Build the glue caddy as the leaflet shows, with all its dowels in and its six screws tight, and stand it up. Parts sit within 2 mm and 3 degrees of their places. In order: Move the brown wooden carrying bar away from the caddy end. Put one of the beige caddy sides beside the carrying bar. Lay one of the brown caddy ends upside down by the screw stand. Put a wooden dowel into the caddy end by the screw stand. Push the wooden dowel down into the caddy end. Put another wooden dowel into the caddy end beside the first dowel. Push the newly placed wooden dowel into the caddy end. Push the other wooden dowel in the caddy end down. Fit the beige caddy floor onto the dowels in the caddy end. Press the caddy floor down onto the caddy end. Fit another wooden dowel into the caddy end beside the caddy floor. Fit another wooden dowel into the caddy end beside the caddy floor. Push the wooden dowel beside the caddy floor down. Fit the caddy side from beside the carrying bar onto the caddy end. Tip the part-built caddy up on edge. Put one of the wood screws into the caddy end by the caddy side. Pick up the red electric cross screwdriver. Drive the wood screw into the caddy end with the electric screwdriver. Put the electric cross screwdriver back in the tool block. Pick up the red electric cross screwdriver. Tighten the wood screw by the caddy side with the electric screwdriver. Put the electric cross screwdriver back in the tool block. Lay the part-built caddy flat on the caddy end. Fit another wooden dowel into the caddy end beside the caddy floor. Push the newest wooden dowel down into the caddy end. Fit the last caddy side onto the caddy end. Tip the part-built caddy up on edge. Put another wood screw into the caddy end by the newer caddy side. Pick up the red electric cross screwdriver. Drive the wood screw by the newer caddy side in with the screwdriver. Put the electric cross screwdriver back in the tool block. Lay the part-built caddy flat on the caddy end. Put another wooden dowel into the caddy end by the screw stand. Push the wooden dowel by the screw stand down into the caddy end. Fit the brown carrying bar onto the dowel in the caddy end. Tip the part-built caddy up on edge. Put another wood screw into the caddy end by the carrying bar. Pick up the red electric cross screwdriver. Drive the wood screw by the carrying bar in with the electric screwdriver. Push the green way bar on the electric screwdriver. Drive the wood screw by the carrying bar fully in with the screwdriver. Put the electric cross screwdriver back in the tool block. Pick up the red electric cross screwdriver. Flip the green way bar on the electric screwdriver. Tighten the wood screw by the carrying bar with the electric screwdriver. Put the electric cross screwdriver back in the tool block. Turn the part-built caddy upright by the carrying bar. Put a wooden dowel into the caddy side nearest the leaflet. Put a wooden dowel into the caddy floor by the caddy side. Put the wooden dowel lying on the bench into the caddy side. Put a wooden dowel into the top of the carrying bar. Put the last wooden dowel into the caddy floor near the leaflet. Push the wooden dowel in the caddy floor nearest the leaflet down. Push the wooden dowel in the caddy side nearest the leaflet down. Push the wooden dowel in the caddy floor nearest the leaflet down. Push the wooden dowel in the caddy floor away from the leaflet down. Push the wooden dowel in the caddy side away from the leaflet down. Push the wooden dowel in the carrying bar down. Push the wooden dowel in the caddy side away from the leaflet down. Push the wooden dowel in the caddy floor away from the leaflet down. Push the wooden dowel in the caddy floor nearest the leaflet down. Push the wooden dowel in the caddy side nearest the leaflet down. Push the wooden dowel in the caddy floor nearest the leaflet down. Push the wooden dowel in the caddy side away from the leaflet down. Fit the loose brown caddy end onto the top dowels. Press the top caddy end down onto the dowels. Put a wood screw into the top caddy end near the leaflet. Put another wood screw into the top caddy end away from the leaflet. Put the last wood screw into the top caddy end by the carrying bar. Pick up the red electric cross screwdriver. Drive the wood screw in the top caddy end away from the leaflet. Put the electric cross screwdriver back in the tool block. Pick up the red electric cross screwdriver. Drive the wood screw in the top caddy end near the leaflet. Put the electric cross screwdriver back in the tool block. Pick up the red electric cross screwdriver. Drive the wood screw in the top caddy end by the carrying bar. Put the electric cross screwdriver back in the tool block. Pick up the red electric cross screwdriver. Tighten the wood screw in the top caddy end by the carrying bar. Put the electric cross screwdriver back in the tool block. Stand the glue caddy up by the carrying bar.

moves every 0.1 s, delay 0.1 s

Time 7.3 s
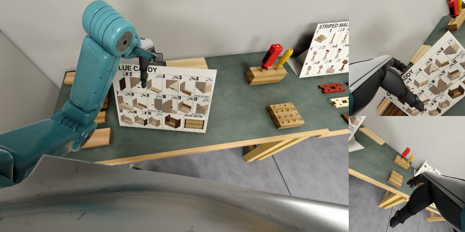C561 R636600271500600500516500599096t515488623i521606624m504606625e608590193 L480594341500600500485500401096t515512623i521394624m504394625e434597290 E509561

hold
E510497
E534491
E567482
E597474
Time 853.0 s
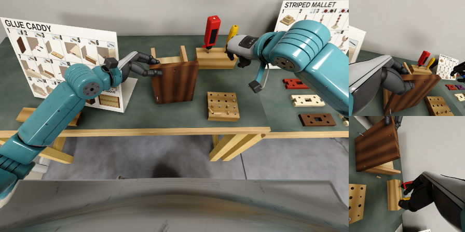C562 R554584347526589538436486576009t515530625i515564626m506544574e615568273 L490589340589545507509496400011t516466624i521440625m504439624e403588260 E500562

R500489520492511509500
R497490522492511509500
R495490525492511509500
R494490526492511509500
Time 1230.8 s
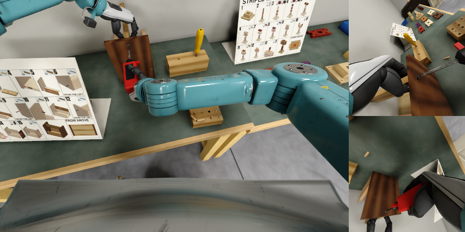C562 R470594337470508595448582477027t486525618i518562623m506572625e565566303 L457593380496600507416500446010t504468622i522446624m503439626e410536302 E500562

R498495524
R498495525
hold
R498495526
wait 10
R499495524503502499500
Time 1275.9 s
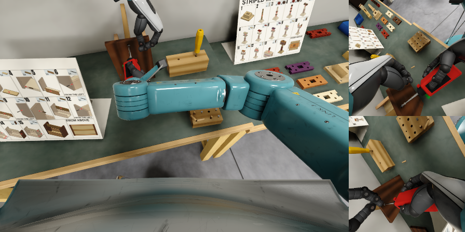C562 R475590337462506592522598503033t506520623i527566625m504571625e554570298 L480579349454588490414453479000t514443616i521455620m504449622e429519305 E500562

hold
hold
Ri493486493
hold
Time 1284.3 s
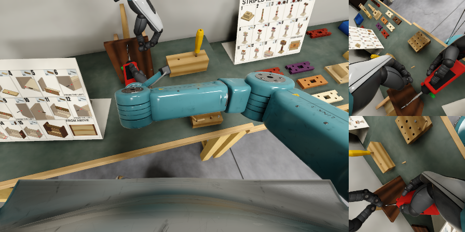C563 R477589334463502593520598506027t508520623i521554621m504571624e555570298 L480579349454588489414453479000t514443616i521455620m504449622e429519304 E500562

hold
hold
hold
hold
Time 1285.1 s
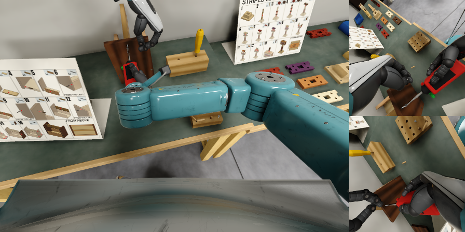C563 R477589335463502593520598506027t508520623i521553620m504571624e555570298 L480579349454588489414453479000t514443616i521455620m504449622e429519304 E500562

hold
hold
hold
hold
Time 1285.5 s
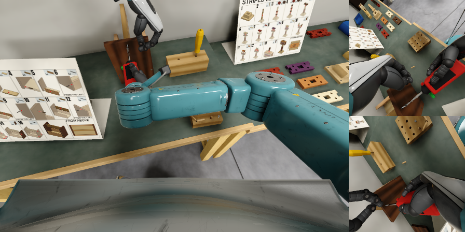C563 R477589335463502593520598506026t508520623i521553620m504571624e555570298 L480579349454588489414453479000t514443616i521455620m504449622e429519304 E500562

hold
hold
hold
hold
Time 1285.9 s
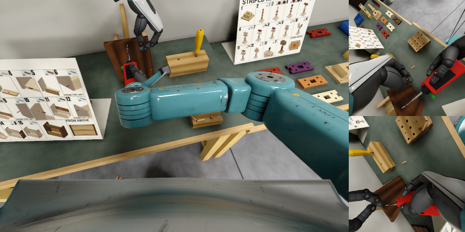C563 R477589335463502593520598506026t509520624i521553620m504571624e555570298 L480579349454588489414453479000t514443616i521455620m504449622e429519304 E500562

hold
hold
hold
hold
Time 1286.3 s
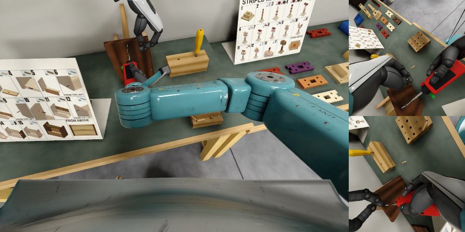C563 R477589335463502593520598506026t509520624i521552620m504571624e555570298 L480579349454588489414453479000t514443616i521455620m504449622e429519304 E500562

hold
hold
hold
hold
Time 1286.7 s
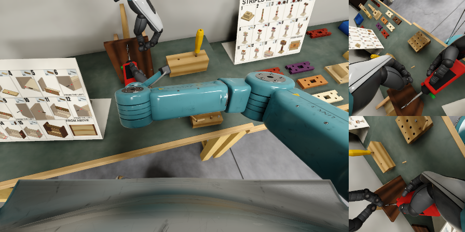C563 R477589335463502593520598506026t509520624i520552620m504571624e555570298 L480579349454588489414453479000t514443616i521455620m504449622e429519304 E500562

hold
hold
hold
hold
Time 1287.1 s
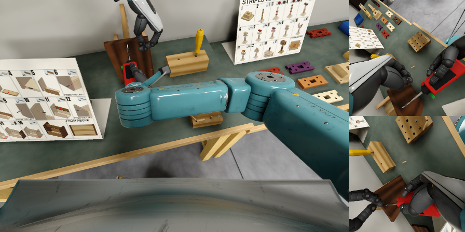C563 R477589335463502593520598506025t509520624i520551620m504571624e555570298 L480579349454588489414453479000t514443616i521455620m504449622e429519304 E500562

hold
hold
hold
hold
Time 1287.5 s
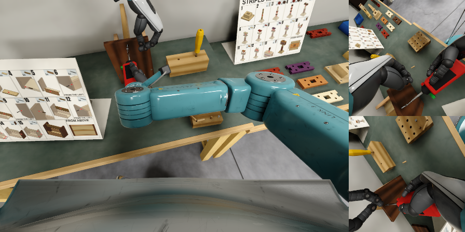C563 R477589335463502593520598506025t510520624i520551619m504571624e555570298 L480579349454588489414453479000t514443616i521455620m504449622e429519304 E500562

hold
hold
hold
hold
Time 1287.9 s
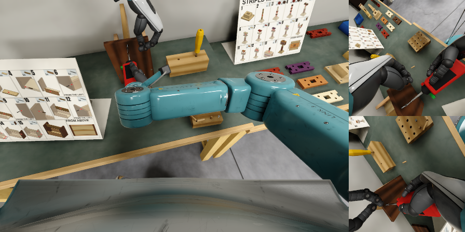C563 R477589335463502593520598506025t510520624i520550619m504571624e555570298 L480579349454588489414453479000t514443616i521455620m504449622e429519304 E500562

hold
hold
hold
hold
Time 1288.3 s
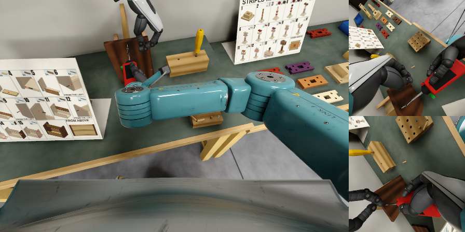C563 R477589335463502593520598506025t510520624i520550619m504571624e555570298 L480579349454588489414453479000t514443616i521455620m504449622e429519304 E500562

hold
hold
hold
hold
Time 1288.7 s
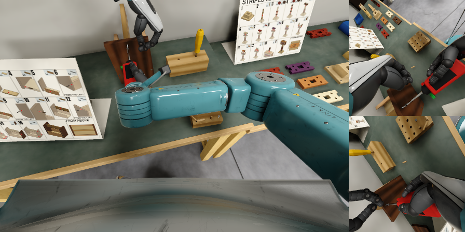C563 R477589335463502593520598506025t510520624i520550619m504571624e555570298 L480579349454588489414453479000t514443616i521455620m504449622e429519304 E500562

hold
hold
hold
hold
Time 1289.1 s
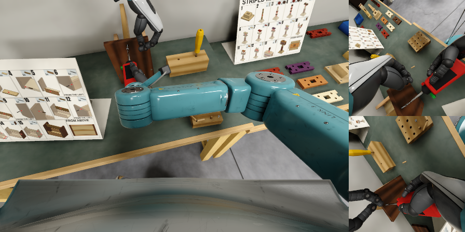C563 R477589335463502593520598506024t510520624i520550619m504571624e555570298 L480579349454588489414453479000t514443616i521455620m504449622e429519304 E500562

hold
hold
hold
hold
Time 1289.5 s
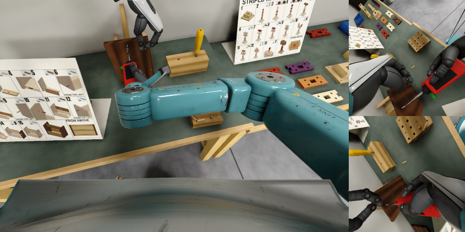C563 R477589335463502593520598506024t510520624i520550619m504571624e555570298 L480579349454588489414453479000t514443616i521455620m504449622e429519304 E500562

hold
hold
R498503513
R498503511
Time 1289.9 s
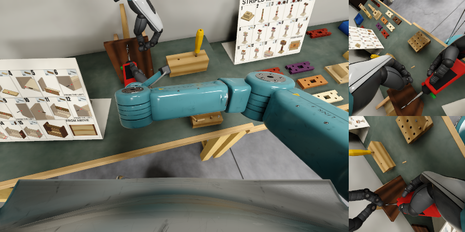C563 R477589335463502593520598506024t510520624i520550619m504571624e555570298 L480579349454588489414453479000t514443616i521455620m504449622e429519304 E500562

R498503510
R498502509
hold
hold
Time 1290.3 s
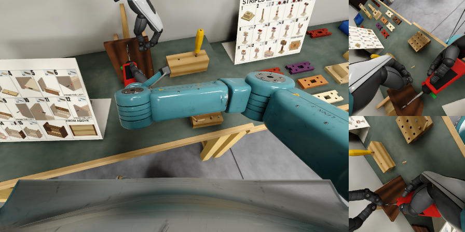C563 R477589334463502593520598506024t510521624i520550619m504571624e555570297 L480579349454588489414453479000t514443616i521455620m504449622e429518304 E500562

hold
hold
hold
hold
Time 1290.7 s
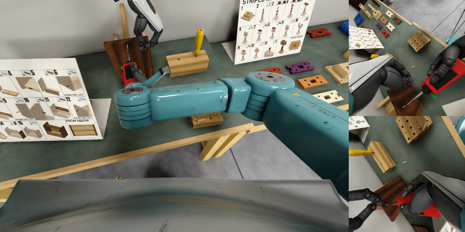C563 R477589334463502593520598506024t510521624i520550619m504571624e555570297 L480579349454588489414453479000t514443616i521455620m504449622e429518304 E500562

hold
hold
hold
R499503509
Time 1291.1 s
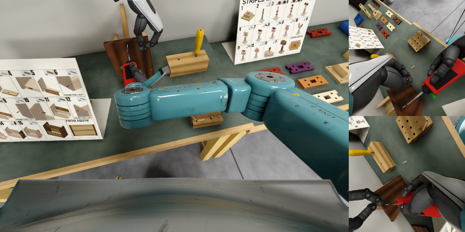C563 R477589334463502593520598506024t510521624i520550619m504571624e555570297 L480579349454588489414453479000t514443616i521455620m504449622e429518304 E500562

hold
hold
hold
hold
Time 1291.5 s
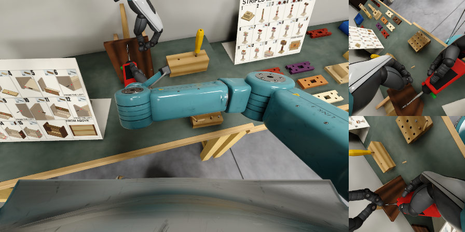C563 R477589334463502593520598506024t510521624i520550619m504571624e555570297 L480579349454588489414453479000t514443616i521455620m504449622e429518304 E500562

hold
hold
hold
hold
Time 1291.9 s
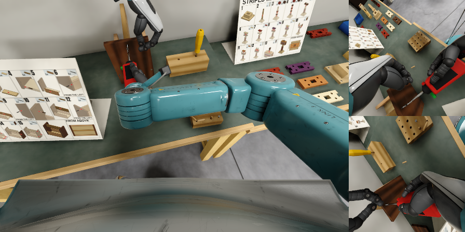C563 R477589334463502593520598506024t510521624i520550619m504571624e555570297 L480579349454588489414453479000t514443616i521455620m504449622e429518304 E500562

hold
hold
hold
hold
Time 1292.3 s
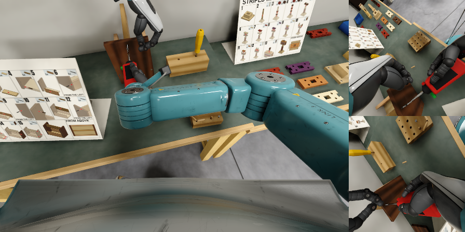C563 R477589334463502593520598506024t510521624i520550619m504571624e555570297 L480579349454588489414453479000t514443616i521455620m504449622e429518304 E500562

hold
hold
hold
hold
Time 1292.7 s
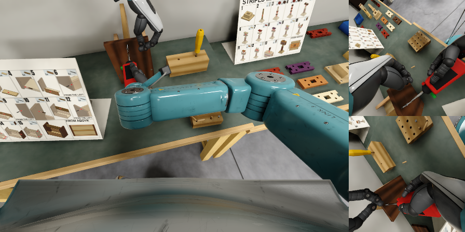C563 R477589334463502593520598506024t510521624i520550619m504571624e555570297 L480579349454588489414453479000t514443616i521455620m504449622e429518304 E500562

hold
hold
hold
hold
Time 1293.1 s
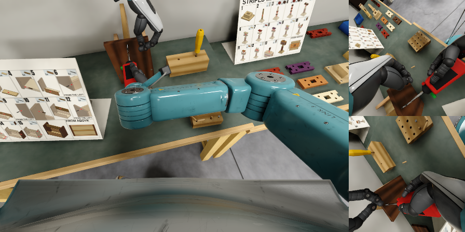C563 R477589334463502593520598506024t510521624i520550619m504571624e555570297 L480579349454588489414453479000t514443616i521455620m504449622e429518304 E500562

hold
hold
hold
hold
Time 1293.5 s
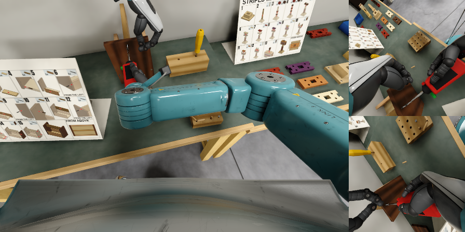C563 R477589334463502593520598506024t510521624i520550619m504571624e555570297 L480579349454588489414453479000t514443616i521455620m504449622e429518304 E500562

hold
hold
hold
hold
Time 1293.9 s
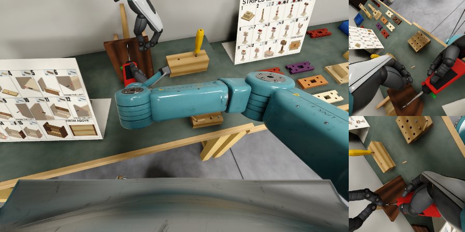C563 R477589334463502593520598506024t510521624i520550619m504571624e555570297 L480579349454588489414453479000t514443616i521455620m504449622e429518304 E500562

hold
hold
hold
hold
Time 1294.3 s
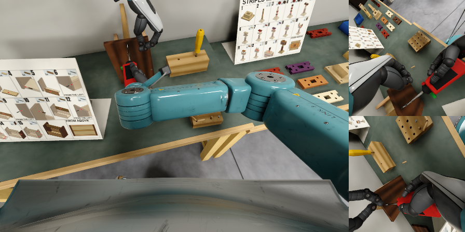C563 R477589334463502593520598506024t510521624i520550619m504571624e555570297 L480579349454588489414453479000t514443616i521455620m504449622e429518304 E500562

hold
hold
hold
hold
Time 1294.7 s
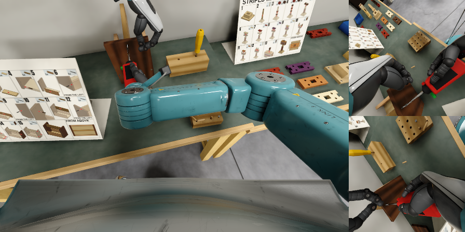C563 R477589334463502593520598506024t510521624i520550619m504571624e555570297 L480579349454588489414453479000t514443616i521455620m504449622e429518304 E500562

hold
hold
hold
hold
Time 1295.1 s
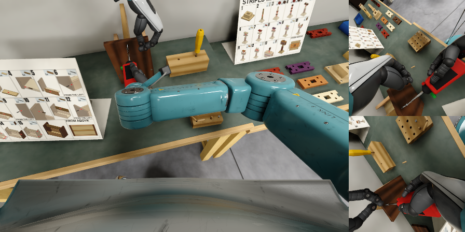C563 R477589334463502593520598506024t510521624i520550619m504571624e555570297 L480579349454588489414453479000t514443616i521455620m504449622e429518304 E500562

hold
hold
hold
hold
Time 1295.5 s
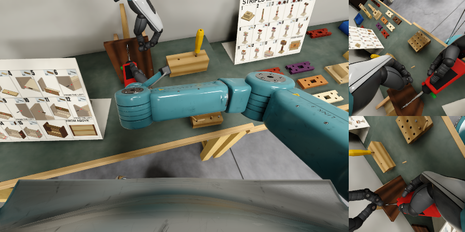C563 R477589334463502593520598506024t510521624i520550619m504571624e555570297 L480579349454588489414453479000t514443616i521455620m504449622e429518304 E500562

hold
hold
hold
hold
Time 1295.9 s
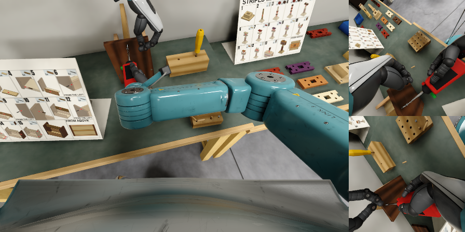C563 R477589334463502593520598506024t510521624i520550619m504571624e555570297 L480579349454588489414453479000t514443616i521455620m504449622e429518304 E500562

hold
hold
hold
hold
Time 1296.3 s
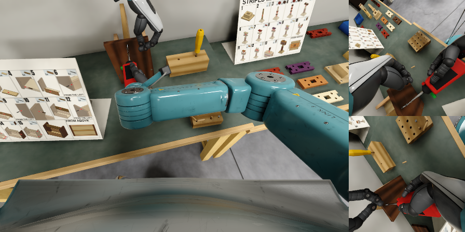C563 R477589334463502593520598506024t510521624i520550619m504571624e555570297 L480579349454588489414453479000t514443616i521455620m504449622e429518304 E500562

hold
hold
hold
hold
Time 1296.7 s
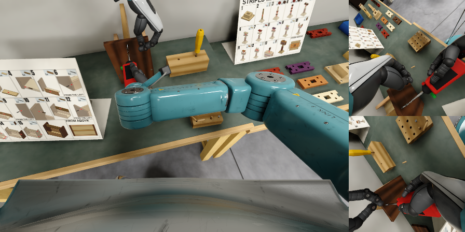C563 R477589334463502593520598506024t510521624i520550619m504571624e555570297 L480579349454588489414453479000t514443616i521455620m504449622e429518304 E500562

hold
hold
hold
hold
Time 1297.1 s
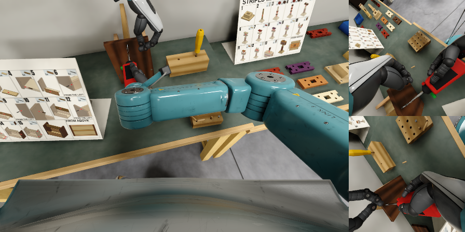C563 R477589334463502593520598506024t510521624i520550619m504571624e555570297 L480579349454588489414453479000t514443616i521455620m504449622e429518304 E500562

hold
hold
hold
hold
